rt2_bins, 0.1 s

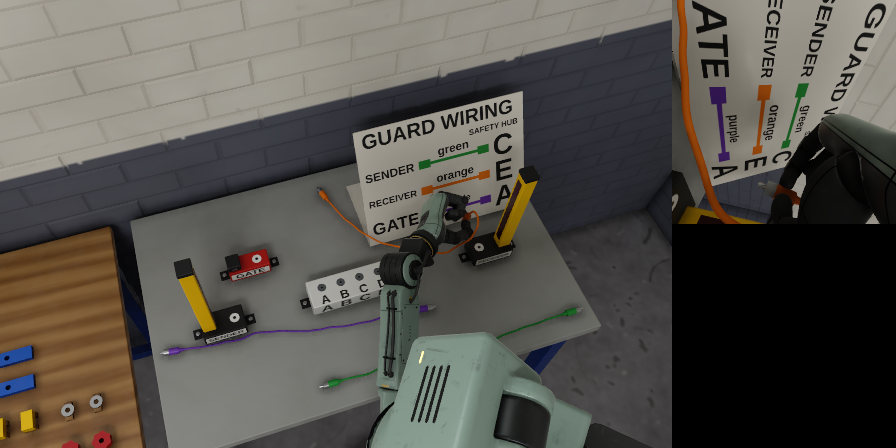R 186 -635 160, -68 -63 -38, 62 -77 17, 1, tips 24 41 128, 25 68 131, 8 54 76, -14 52 67. Base. Camera 98 188 1376, 24 -47 -85, -89 -45 -1

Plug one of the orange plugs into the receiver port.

0 119 124 116 133 134 124 255 128 128 128 128 127 128 128 128 128 128 128 128 128 128 128
